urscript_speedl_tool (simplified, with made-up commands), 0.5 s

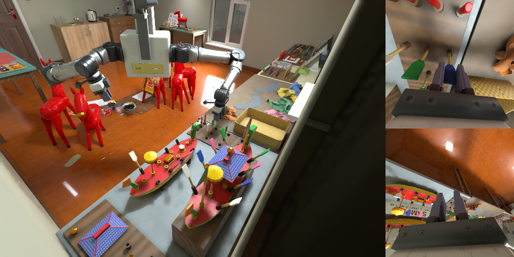R -419 472 839, 23 96 14, -20 -10 97, 20. L 200 702 1019, 0 100 0, 59 0 81, 23. Base. Camera 1552, 3 62 79, 100 -4 0

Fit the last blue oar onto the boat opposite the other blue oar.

right: speedl(in_tool([0.000, 0.000, 0.000, 0.00, 0.00, 0.00]), a=5)
right: rq_move(200)
left: speedl(in_tool([0.000, 0.000, -0.057, 0.00, 0.00, 0.00]), a=5)
left: rq_move(252)
set_base([0.000, 0.000, 0.000])
